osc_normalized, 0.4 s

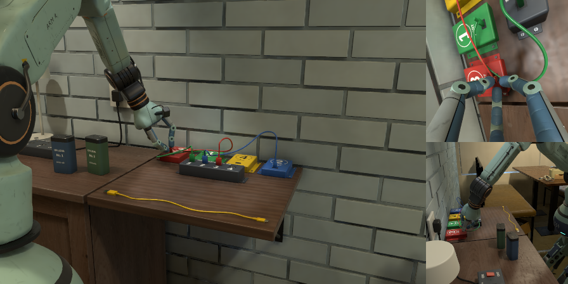R 608 -25 852, 29 -40 -87, -48 73 -49, 10, tips 0 -13 147, 12 6 146, -12 6 147. Base. Camera -418 -411 1159, 94 22 -26, 23 -97 1

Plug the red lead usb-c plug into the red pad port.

[0.023, 0.001, -0.011, -0.064, -0.001, 0.001, 0.85, 0.000, 0.000, 0.000, 0.000, 0.000, 0.000, 0.000, 0.000, 0.000, 0.000, 0.000, 0.000]
